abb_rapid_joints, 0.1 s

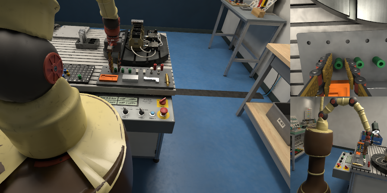R joints 17 37 35 76 1 32 -5, 627 -179 944, 0 0 -100, -22 -97 0, 28. Torso joints 410. Base. Camera -250 -154 1505, 72 -18 -67, -21 -98 4
MoveAbsJ [17.0,36.6,35.2,75.7,0.6,32.2,-4.6], vmax, fine, tool0;
g_MoveTo 27.8;
Set_torso [410.0];
Set_base [0.0,0.0,0.0];

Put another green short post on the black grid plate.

MoveAbsJ [17.0,37.1,35.3,75.4,0.6,31.9,-4.7], vmax, fine, tool0;
Set_base [-0.1,-0.1,0.0];
